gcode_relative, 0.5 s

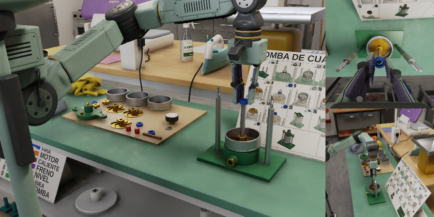R 605 -389 194, 0 0 -100, -3 -100 0, 22. Base. Camera -210 -719 495, 75 55 -36, 58 -81 -4

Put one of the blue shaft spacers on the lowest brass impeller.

G91 G1 X-0.5 Y-0.5 Z-6.2 A0.0 B0.0 C0.0 S18.1
